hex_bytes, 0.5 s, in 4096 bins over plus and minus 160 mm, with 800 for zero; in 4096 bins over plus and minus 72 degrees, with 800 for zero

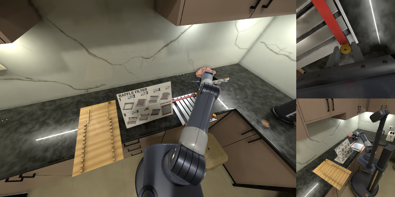R 477 731 642, 0 100 0, -11 0 99, 33. Base. Head 0 52. Camera 787, 0 78 62, 100 0 0

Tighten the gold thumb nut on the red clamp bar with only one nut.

8067FD800803803B69FFF800800800800800
